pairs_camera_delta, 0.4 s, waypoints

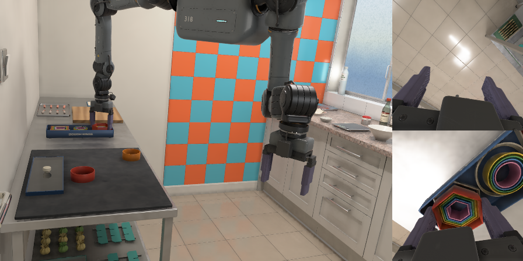R -463 -24 1757, -9 96 25, -98 -13 16, 79. L 218 129 889, -9 96 26, -79 -23 57, 94. Base. Camera 524, 9 -96 -26

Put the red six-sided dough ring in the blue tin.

R: position x=+0 y=+4 z=+1 rotation rx=+0.0 ry=+0.0 rz=+0.1 grip=-4 | L: position x=+0 y=+0 z=+0 | base forward=+0 left=+0 turn_left=+0.0
